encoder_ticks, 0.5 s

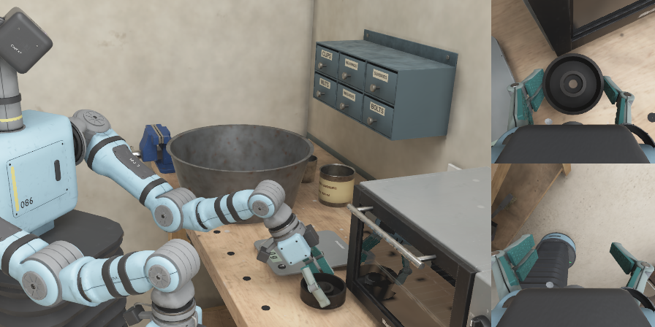R joints 70 0 45 0 -115 0, 554 -212 45, 0 0 -100, 0 -100 0, 120. L joints 58 -6 58 -16 -85 21, 648 211 31, 51 18 -84, 34 -94 0, 95. Torso joints 289. Camera 963 -824 702, -41 84 -35, 90 44 1
2839,2048,2564,2047,740,2047,120,2709,1984,2704,1870,1077,2285,95,289

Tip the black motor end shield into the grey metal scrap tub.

2836,2048,2573,2048,735,2047,120,2661,1966,2874,1850,960,2253,85,290
